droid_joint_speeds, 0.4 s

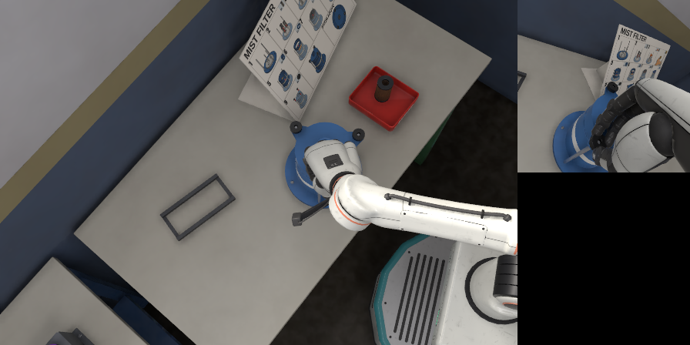R joints -2 -7 106 -56 76 48, 559 -84 1051, 0 0 -100, 54 -84 0, 9, tips 18 51 175, 34 83 177, 8 79 176, -14 61 79, -31 59 72. Torso joints 390. Camera 474 298 2308, 18 -27 -95, -95 -29 -9

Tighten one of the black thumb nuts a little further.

[-0.02, 0.03, -0.03, -0.07, 0.10, 0.09, 1.00, 0.003, 0.001, 0.002, 0.000, 0.000, 0.000, 0.000, 0.004, 0.000, 0.000, 0.000, 0.000, 0.000, 0.000, 0.000, 0.000]
